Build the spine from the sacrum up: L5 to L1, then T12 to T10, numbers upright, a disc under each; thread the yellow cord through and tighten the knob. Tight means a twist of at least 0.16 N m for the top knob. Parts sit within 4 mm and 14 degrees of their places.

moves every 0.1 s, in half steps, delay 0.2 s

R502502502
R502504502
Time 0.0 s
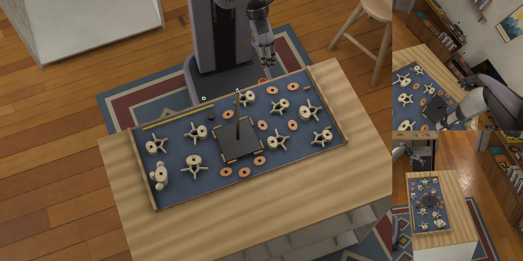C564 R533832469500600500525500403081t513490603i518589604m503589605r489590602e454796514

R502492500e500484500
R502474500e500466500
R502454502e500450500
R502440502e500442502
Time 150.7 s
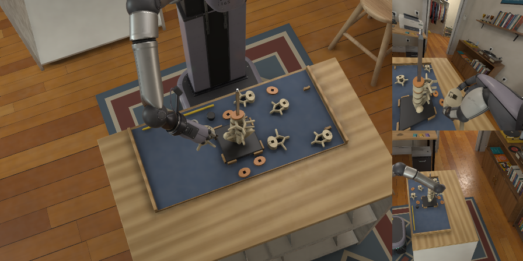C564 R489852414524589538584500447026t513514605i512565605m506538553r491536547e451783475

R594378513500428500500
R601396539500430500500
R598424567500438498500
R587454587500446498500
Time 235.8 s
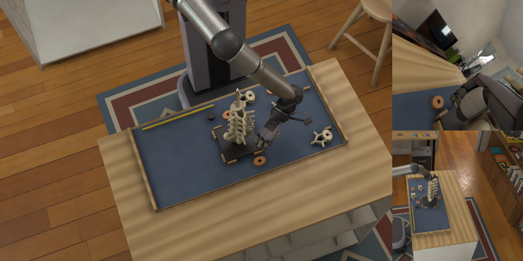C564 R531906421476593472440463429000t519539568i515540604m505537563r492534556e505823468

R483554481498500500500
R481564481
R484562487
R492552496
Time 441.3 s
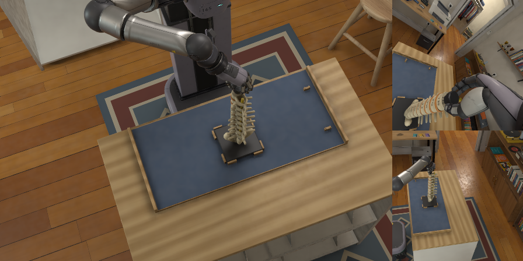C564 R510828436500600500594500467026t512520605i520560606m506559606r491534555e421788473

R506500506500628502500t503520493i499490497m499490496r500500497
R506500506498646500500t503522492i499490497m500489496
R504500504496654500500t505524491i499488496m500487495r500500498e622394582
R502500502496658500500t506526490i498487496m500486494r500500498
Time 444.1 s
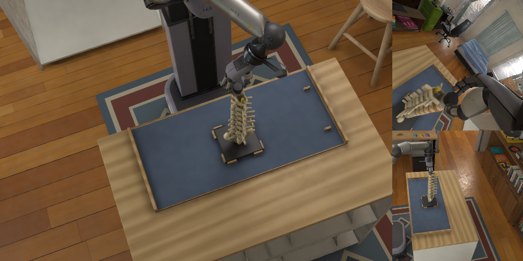C564 R511827436501600500408501461031t513519604i520562605m504561605r491536547e476768490

R502506504500348500500e354488498
R502506504500346500500t500499500r500499503e337520465
R502506504498346500500i500501500m501500500r500498505e330548445
R500506502498348498500r500498506
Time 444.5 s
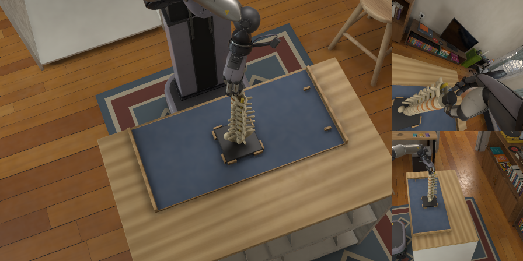C564 R510827436500600501467501406031t512518604i520561605m504562605r491536547e457762494

R500506500498348498500t500499500
R500506500498350498500r500500503e384606428
R502510498498362498500
R500512498498382498500r500500501
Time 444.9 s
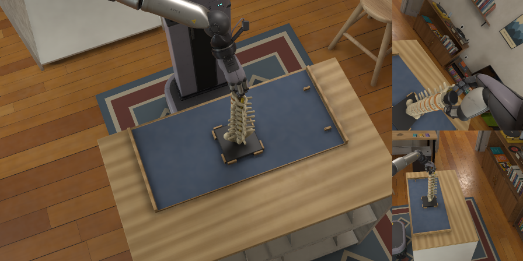C564 R510827437499600501549502413033t512517604i520562605m505562605r491534553e432771485

R500506498498418498500
hold
R502502502r500500501
hold
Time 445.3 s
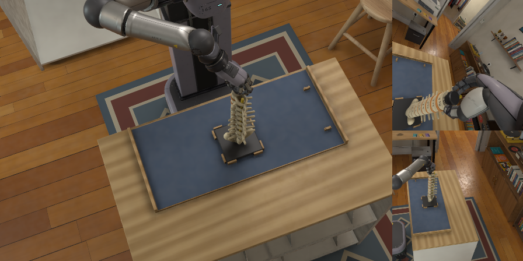C564 R510828436500600500590500456033t512517604i520562605m505562605r491534554e421786475

hold
hold
R504502500500502500500t500504500i500496500m500496500
R504502500500506500500t500505500m500495500
R504502500500510500500t500505500i500496500m500495500
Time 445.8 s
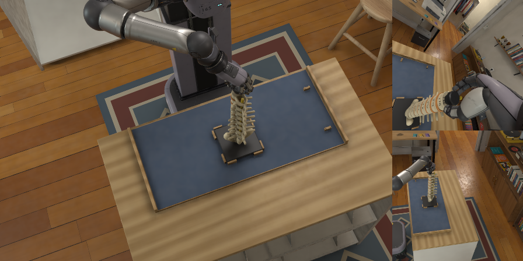C564 R510828436500600500592500460033t512517604i520562605m505562605r491534555e421787474

R504502502500520500500t500504500i500496500m500495500
R504504502500556502500t501508498i499497499m500496498
R504504502500594502500t503523492i498490497m500490495r500500498
R504502504498626502500t505536483i498484494m499484492
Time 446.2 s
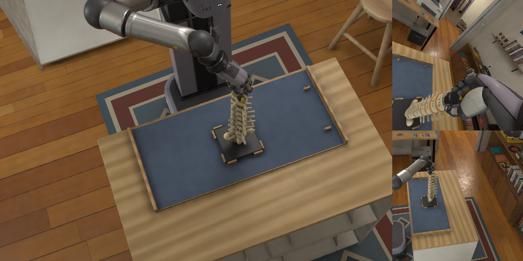C564 R511828436500600501589500454026t512520605i520558605m505558606r491534555e421786474

R502502502498640500500t505535484r500500498e600394579
R502500500496646500500t506534484i498483495m499483493r500500498
R502500498496650500500t507533485i497484495r500500498e638430564
R500500498496650500500t507530487i497485495m500484494r500500498
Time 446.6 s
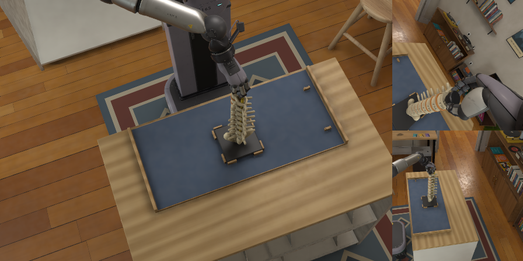C564 R511829436499600502543502410022t510523604i521557605m504557604r491534553e431772484

R500500498496650502500t506527489i498486496m501486495r500500498
R500500498498650502500t505525491i498488497m501488496r500500498e646498516
R502502500498648502500t503522492i498490497m500490496r500500498
R502502502498648500500t503519494i498491498m499491497r500501498e621536482
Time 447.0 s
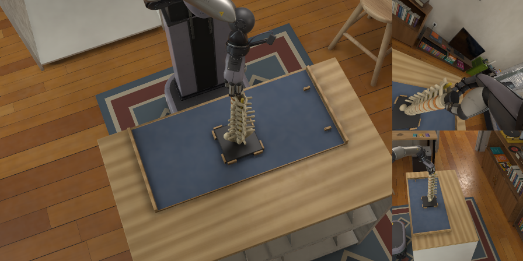C564 R511829436500600501463501407022t513522604i521557605m505557605r491534551e453763492

R502504502498646502500t502517495i499493498m500493497r500501498
R502504502500634502500t503516495r500501498
R502504502500616502500t503515496i499494498e563552460
R502502502500578500500t504516495i499493498r500501499
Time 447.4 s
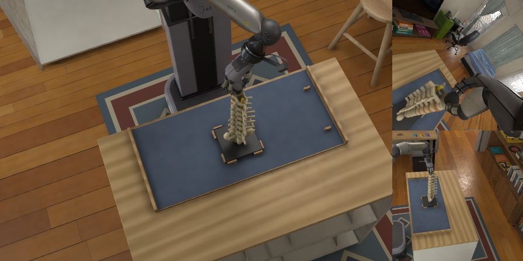C564 R511828436500600500407500463023t512521604i520557605m505557605r491535548e473767491

Rt504518495i499492498m499491497
Rt504520494i498490497m499490496
R502502502500506500500t504522493i498489497m499488496
hold
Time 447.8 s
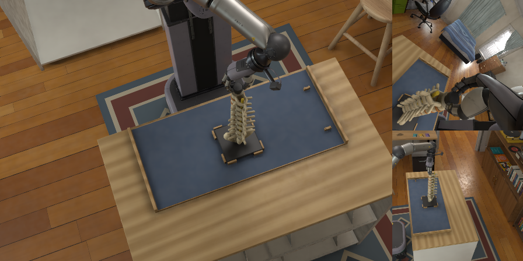C564 R511828436500600500400500504023t512522604i520557605m505558605r491536547e481773486

hold
hold
R500504502500494500500t503516496i499491498m500492497
R500504504500482500500t501506499i500497499m500497499
R500500504500444498500t500499500i500501500m500501500
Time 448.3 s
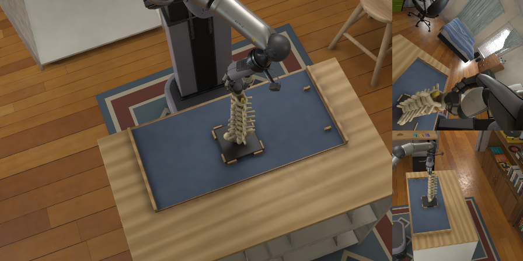C564 R511828436500600500400500506023t512522604i520558605m504557606r491536547e481774486

R500498502500402498500t500498500i500502500m500502500e447454536
R500498504500370500500t500497500i500503500m500503500
R500502506500354500500t500497500i500504500m500504500e397448537
R500506506500348500500i500502500m500503500
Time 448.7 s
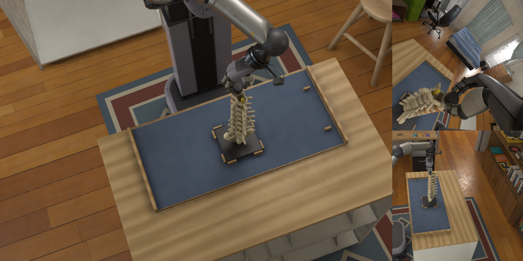C564 R511828436501600500402501482027t512520605i520559605m504559606r491536547e478770489

R500506506500346500500e362474508
R502506506500346500500t500499500r500499504
R502506506498346500500m501500500e343518473
R502508504498346500500r500499504
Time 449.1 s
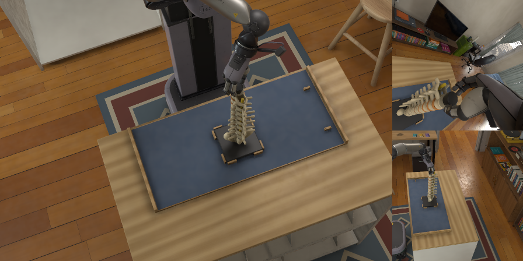C564 R511827436500600501445501416033t512517605i520562605m504563606r491536547e461763493

R502508502498346498500r500499504
R502508502500346498500r500499504
R500506500498348498500e388612421
R500508498498360498500
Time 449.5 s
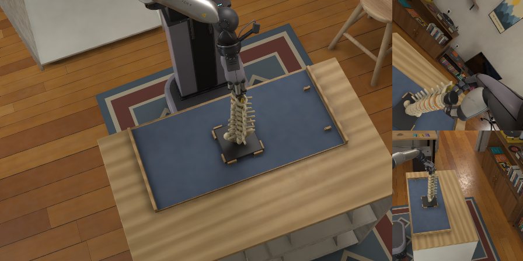C564 R511827437499600501527501404033t512517605i520562605m505563606r491535552e437767488

R498510496498380498500m500499499
R498506496498418498500r500500501
hold
hold
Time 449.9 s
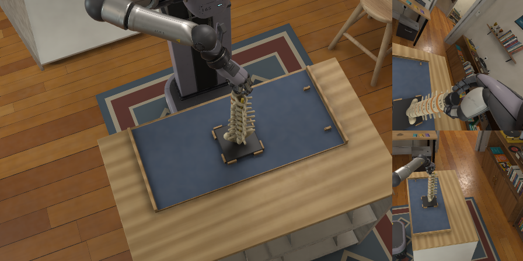C564 R511828436499600501587501451033t512517605i520562605m505563606r491534555e422784476

hold
R502502502500498500500
hold
hold
